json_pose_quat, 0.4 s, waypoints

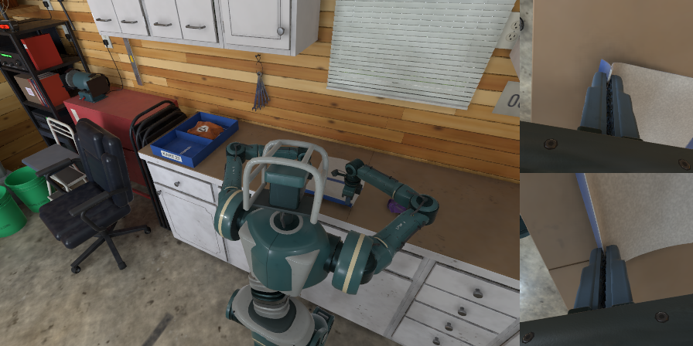R 489 -98 49, 6 1 -100, 100 2 6, 3. L 486 123 49, 5 -2 -100, 100 4 5, 3. Base. Camera -495 -241 984, 66 41 -63, 49 -87 -5
{"right": {"position": [0.489, -0.098, 0.049], "rotation": [0.018, 0.701, 0.713, 0.024], "gripper": 0.003}, "left": {"position": [0.486, 0.123, 0.049], "rotation": [0.025, 0.693, 0.721, 0.012], "gripper": 0.003}, "base": [0.000, 0.000, 0.000]}

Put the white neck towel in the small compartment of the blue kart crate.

{"right": {"position": [0.539, -0.098, 0.194], "rotation": [0.075, 0.696, 0.709, 0.081], "gripper": 0.005}, "left": {"position": [0.536, 0.124, 0.195], "rotation": [0.083, 0.690, 0.715, 0.073], "gripper": 0.006}}
